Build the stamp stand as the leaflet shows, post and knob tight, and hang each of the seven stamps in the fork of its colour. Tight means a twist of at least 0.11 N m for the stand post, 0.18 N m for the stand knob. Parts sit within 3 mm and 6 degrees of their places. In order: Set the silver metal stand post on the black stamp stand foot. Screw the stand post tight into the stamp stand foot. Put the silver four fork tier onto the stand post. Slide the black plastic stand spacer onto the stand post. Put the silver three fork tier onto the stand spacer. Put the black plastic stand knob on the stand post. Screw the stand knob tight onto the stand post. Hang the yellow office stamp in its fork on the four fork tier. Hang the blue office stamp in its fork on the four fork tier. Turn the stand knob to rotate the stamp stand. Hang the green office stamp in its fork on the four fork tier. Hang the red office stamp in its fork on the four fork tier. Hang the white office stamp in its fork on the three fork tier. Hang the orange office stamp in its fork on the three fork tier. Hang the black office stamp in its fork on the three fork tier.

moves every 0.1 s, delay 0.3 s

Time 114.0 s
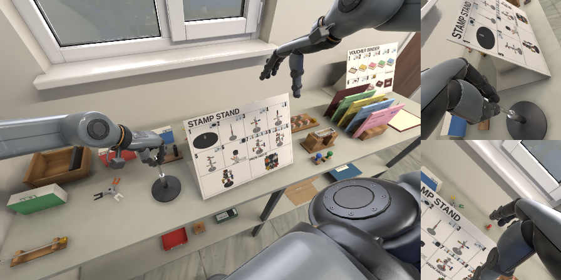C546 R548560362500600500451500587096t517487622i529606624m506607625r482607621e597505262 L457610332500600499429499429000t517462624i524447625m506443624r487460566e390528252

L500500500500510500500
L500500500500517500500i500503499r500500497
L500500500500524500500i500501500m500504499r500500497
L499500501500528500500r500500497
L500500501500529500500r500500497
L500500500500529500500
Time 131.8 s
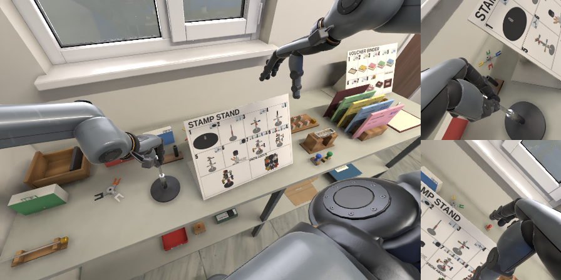C546 R548561362500600500451500587096t517487622i529606624m506607625r482607621e597505262 L457612333500600499468500405000t519457623i524448625m506456622r486457556e394522254

hold
Lt499497499i500503499m500499500
Lt501500500i500501500m500499500
Lt500501500i500499500
Lt500502500i500498500m500498501
Lt499502500i500497500m500496501
Lt499503500i500496500m500495501
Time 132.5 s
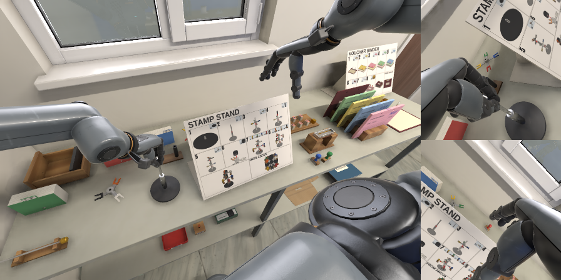C546 R548561362500600500451500587096t517487622i529606624m506607625r482607621e597505262 L457612333500600500466500406000t519458623i524447625m506456622r486457556e393523254

Lt499509500i501489500m500484502r500502504
Lt498516501i502484500m500474503r500503506
Li502482499m500475502r500502507
Lt499508500i502484499m500476500r500501506
Li501495500m500490500r500500505
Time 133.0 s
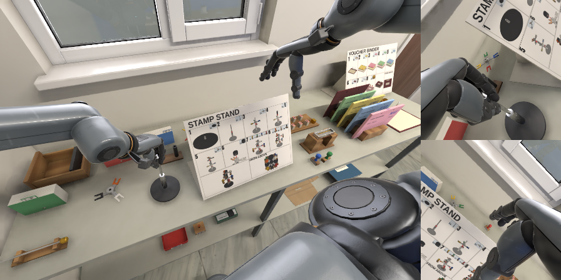C546 R548561362500600500451500587096t517487622i529606624m506607625r482607621e597505262 L457611333500600500466500406002t519463623i525442624m506449622r487458558e393523254

Li500503501m500502501
Li499506501m500508501
hold
hold
Li500501500
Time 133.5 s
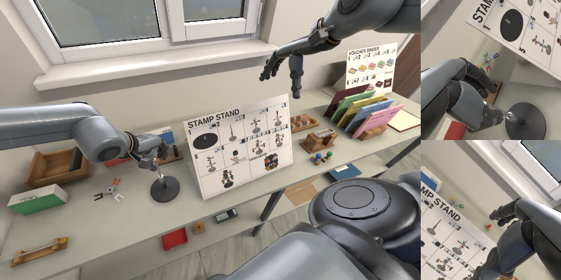C546 R548561362500600500451500587096t517487622i529606624m506607625r482607621e597505262 L457612333500600499466500406030t517474623i526428624m506427624r487460566e393523253

hold
L500500499500499499500t500507500i501493500m500493500
L499500499500498498500t500509500i501491500m500491500
L498500500499496498500
L498501500499494497500
L498501501499492496500
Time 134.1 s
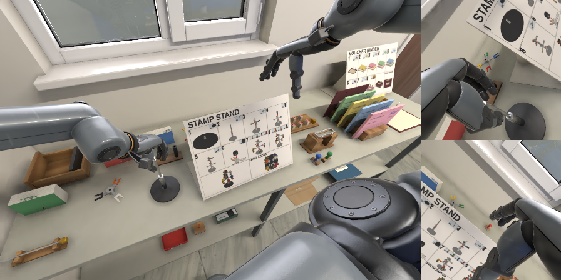C546 R548561362500600500451500587096t517487622i529606624m506607625r482607621e597505262 L457612333501600499467500406029t517475623i526430625m506430624r487460566e393523253

L498502501499490494500
L498502500499489494500
L498503500499489494500e501497499
L498503500499489494500
L498503500499490494500
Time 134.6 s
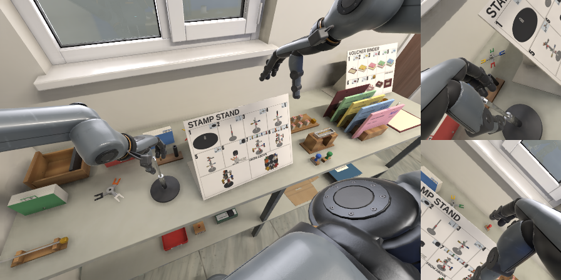C546 R548561362500600500451500587096t517487622i529606624m506607625r482607621e597505262 L456612333510600498481500402044t517483623i526423625m506423624r487460566e392524253

L498503500500490494500
L498503499500489493500
L498504499501490493500
L499504499502490493500
L499504499502490493500
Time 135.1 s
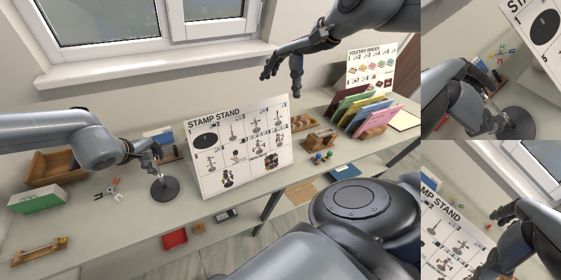C546 R548561362500600500451500587096t517487622i529606624m506607625r482607621e597505262 L456613333522598500501500400044t517483623i526423625m506423624r487460566e392523252

L499505499502491493500
L499506499502491492500
L498507499501490492500
L498508499501490493500
L499509499502490493500
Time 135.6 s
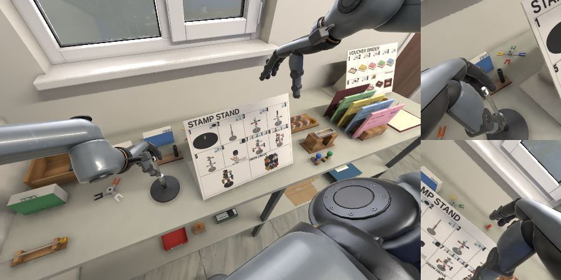C546 R548561362500600500451500587096t517487622i529606624m506607625r482607621e597505262 L456615333533594507518501402044t517483623i526423625m506423624r487460566e389527251

L499510499502490493500
L499511499502490493500
L499513499503490494500
L500515498503489495500
L501518498503488496500
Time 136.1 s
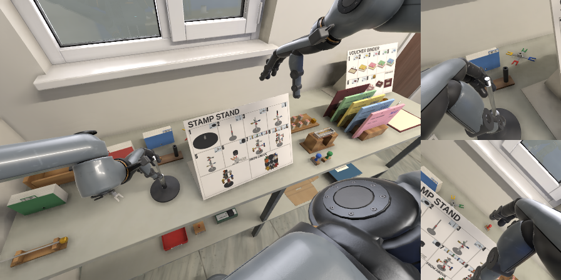C546 R548561362500600500451500587096t517487622i529606624m506607625r482607621e597505262 L455620333545587518539499408044t517483623i526423625m506423624r487460566e385536249

L501521498503489496500
L500521498503490496500
L499519499503490496500e502521502
L500516499502492497500
L500513499501495498500
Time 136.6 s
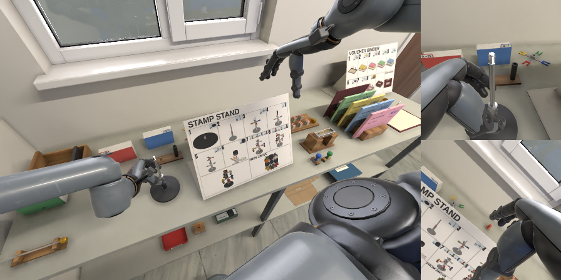C546 R548561362500600500451500587096t517487622i529606624m506607625r482607621e597505262 L455630333548582532557500418044t517483623i526423625m506423624r487460566e383550248

L501508499501497499500
L500503500
hold
hold
hold
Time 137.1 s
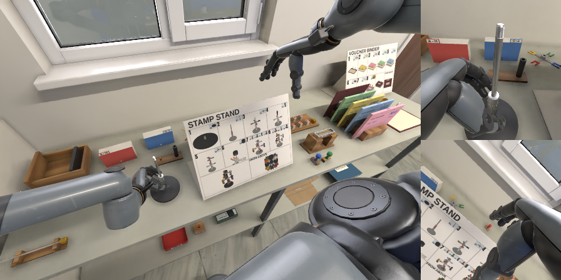C546 R548561362500600500451500587096t517487622i529606624m506607625r482607621e597505262 L455637332548578540565499424044t517483623i526423625m506423624r487460566e384559249

Lt500494500i500505500m500504500
hold
Lm500504500
Lt500497500i500505500m500504500
Lt500497500i500505500m500504500
Lm500504500
Lt500497500i500505500m500504500
